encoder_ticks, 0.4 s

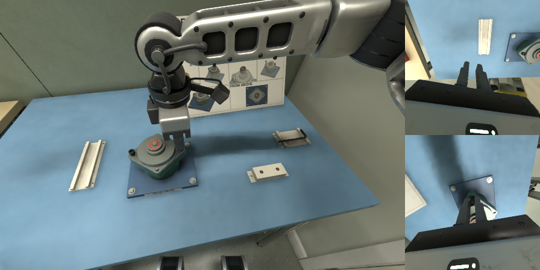R joints 102 7 -96 99 -78 84 -9, 355 51 100, 0 0 -100, -98 -18 0, 12. L joints 114 81 -83 117 108 -115 35, 318 362 225, 0 0 -100, -8 -100 0, 17. Torso joints 381. Base. Camera 118 -1 392, 66 0 -75, -1 -100 0
3212,2122,956,3173,1157,3001,1945,12,3349,2971,1103,3376,3282,735,2450,17,381,0,0,2048

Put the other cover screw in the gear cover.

3210,2122,954,3174,1154,2998,1946,1,3349,2971,1103,3376,3282,735,2450,17,381,0,0,2048
